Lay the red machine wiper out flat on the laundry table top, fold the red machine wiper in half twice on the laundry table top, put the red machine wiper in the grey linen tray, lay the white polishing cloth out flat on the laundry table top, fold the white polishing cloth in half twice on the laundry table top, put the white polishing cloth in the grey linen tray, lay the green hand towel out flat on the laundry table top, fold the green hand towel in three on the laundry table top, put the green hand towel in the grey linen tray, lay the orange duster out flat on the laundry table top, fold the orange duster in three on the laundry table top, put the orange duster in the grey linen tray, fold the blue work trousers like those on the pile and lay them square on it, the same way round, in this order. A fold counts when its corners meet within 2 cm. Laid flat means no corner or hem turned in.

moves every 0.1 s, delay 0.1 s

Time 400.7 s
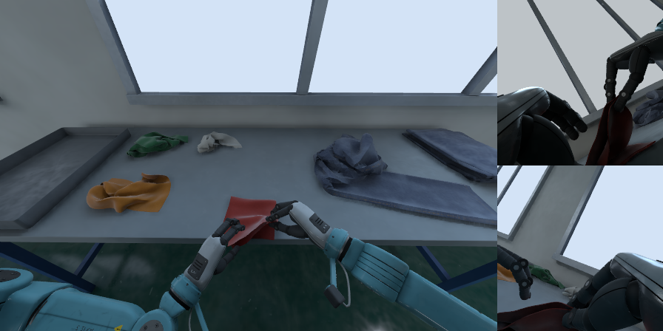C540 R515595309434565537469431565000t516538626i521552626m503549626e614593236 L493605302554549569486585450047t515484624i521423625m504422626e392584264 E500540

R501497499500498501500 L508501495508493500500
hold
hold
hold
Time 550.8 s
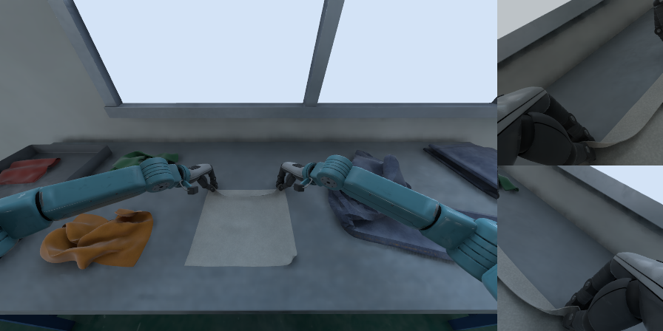C540 R529611354472596509469483594000t516538625i522551626m504547626e605572278 L467611352528596509470517406000t514460625i521449626m505450625e390560279 E500540

R500501494 L501500494 B506500500
R500501496 L500500496 B504500500
R500501497 L500500496 B503500500
hold
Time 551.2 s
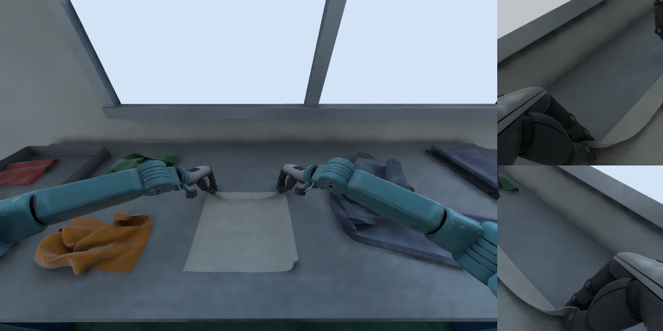C540 R529611351472596508469483594000t516538625i522551626m504547626e606572277 L467611349528596509470517406000t514460625i521449626m505450625e389560278 E500540

hold
hold
R501501500
hold
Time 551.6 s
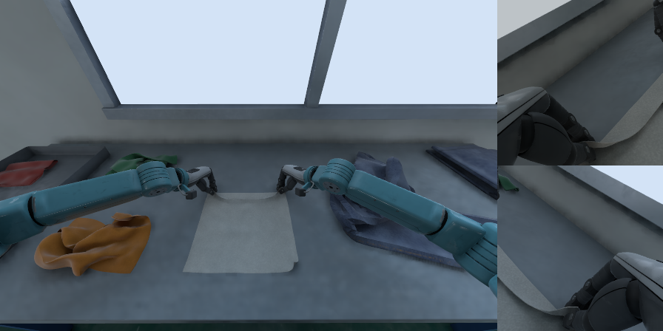C540 R529611351472596508469483594000t516538625i522551626m504547626e606572277 L467611349528596509470517406000t514460625i521449626m505450625e389560278 E500540

hold
R500500500
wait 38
R500499501495501498500 L500499501495499502500
R500497502489501496500 L500497501489499504500
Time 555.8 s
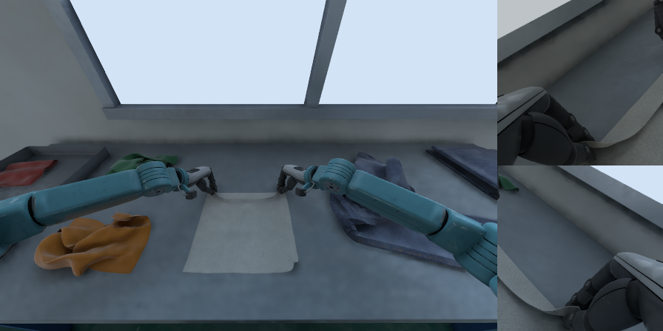C540 R529611351472596508470484594000t515538625i522551626m504547626e606572277 L467611349528596508470517406000t514460625i521449626m505450625e389560278 E500540

R500496502487501495500 L501496502486499505500
R500496501487501494500 L500496502486499506500
R500496501487501494500 L500496501487499506500
R500497501486501495500 L500496501487499505500
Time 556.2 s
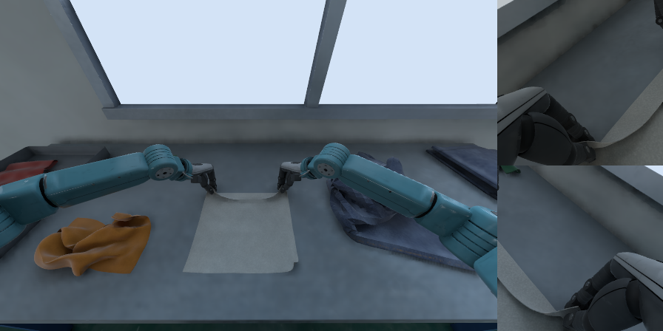C540 R530609351481597488471506595000t515538625i522551626m504547626e600567284 L467609349520597488471494404000t514460625i521449626m505450625e395554284 E500540

R500497501486501495500 L500497502487499505500
R499497502487500495500 L500497503486499506500
R499499503487500495500 L500498503486499506500
R500501504486501494500 L500500503486499505500
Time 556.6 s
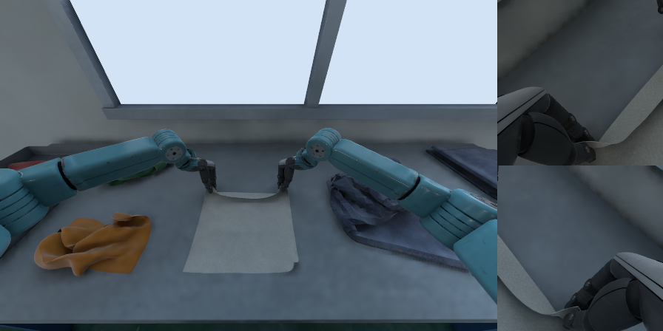C540 R530608350487595471472524593000t515538625i522551626m504547626e594564289 L467608349513595471474475407000t514460625i521449626m505450625e400552289 E500540

R500501504485501494500 L500502503486499505500
R499501504485501495500 L500501504485499505500
R499502503486501495500 L500501504485499506500
R500503504486500494500 L501502504486499506500
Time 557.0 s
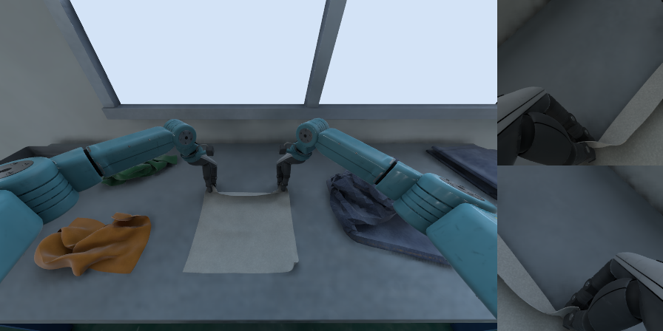C540 R530609351493587451476546586000t515538625i522551626m504547626e583560295 L467608349508587451477454414000t514459625i521449626m505450625e411551294 E500540

R500502504486500494500 L500503504486500505500
R499502503487501495500 L500502504487500505500
R500501502492501497500 L500501502492500503500
R501500501497500498500
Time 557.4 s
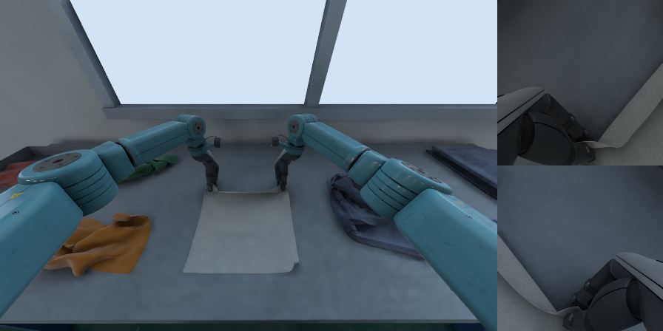C540 R530609352498576435481563575000t515538625i522551626m504547626e567555299 L467609350502576435481437425000t514459625i521449626m505449625e426550299 E500540

hold
Lt505469485
hold
hold
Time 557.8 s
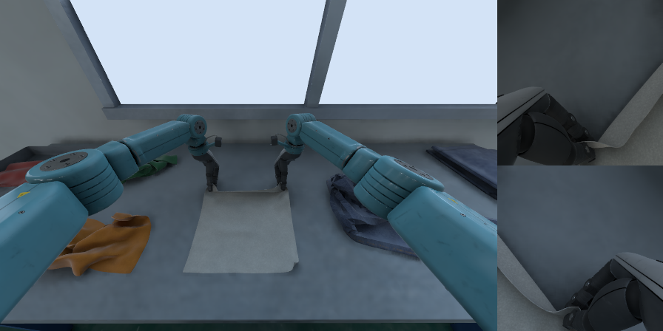C540 R530609352499576435481564574000t515538625i522551626m504547626e564554300 L467609350502576435482436425000t514459625i521449626m505449625e429550299 E500540

hold
R500501499
hold
R501500500
